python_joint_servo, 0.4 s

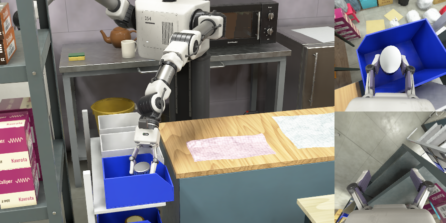R joints 128 0 66 0 -62 0, 680 -248 999, 0 0 -100, 0 100 0, 96. L joints 95 12 33 -29 -19 -144, 866 446 852, 65 29 -71, 40 -91 0, 48. Torso joints 623. Camera 1777 1183 1526, -76 -53 -38, -57 82 -2
right.servo_j([2.232, 0.000, 1.153, 0.000, -1.077, 0.000])
right.gripper.move(0.096)
left.servo_j([1.652, 0.210, 0.581, -0.510, -0.326, -2.518])
left.gripper.move(0.048)
torso.move(0.623)

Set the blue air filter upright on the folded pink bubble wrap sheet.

right.servo_j([2.236, 0.001, 1.158, 0.000, -1.074, 0.000])
left.servo_j([1.737, 0.213, 0.665, -0.546, -0.330, -2.497])
left.gripper.move(0.041)
